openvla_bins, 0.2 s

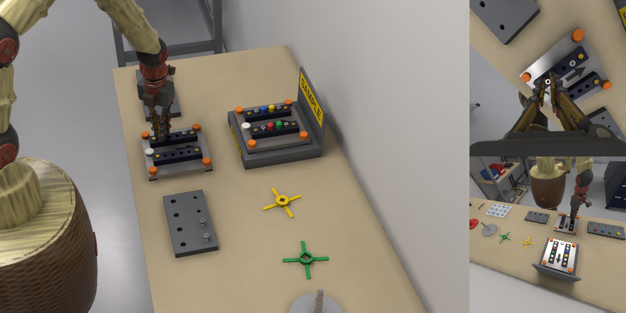R -214 -72 1851, 0 72 70, 92 27 -28, 10. Base. Camera 1298, 0 -72 -69

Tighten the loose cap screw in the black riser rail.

128 128 128 128 128 128 48 128 128 128
